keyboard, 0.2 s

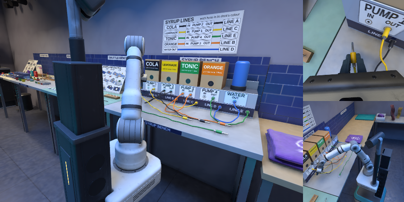R -85 225 1248, 4 87 50, 100 0 -7, 14. Base. Camera 348, 1 27 96, 100 -4 0

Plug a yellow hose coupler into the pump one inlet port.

> d9 f1 w17 e8 x14
